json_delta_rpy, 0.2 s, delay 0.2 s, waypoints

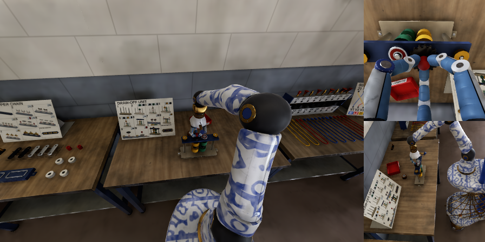R 503 17 1060, 0 0 -100, 46 89 0, 13, tips 0 -16 146, 12 7 145, -12 7 145. Base. Camera 22 145 1622, 73 -6 -68, -8 -100 0

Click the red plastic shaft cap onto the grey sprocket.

{"arm": {"position": {"x": -0.1, "y": -0.1, "z": 0.6}, "rotation": {"roll": 0.1, "pitch": 0.1, "yaw": 0.0}, "grip": 0.00, "thumb": {"thumb_x": 0.0, "thumb_y": 17.8, "thumb_z": -9.5}, "index": {"index_x": -18.7, "index_y": -14.6, "index_z": -13.4}, "middle": {"middle_x": 17.3, "middle_y": -11.3, "middle_z": -11.3}}, "base": {"forward": 0.4, "left": -0.1, "turn_left": 0.0}}
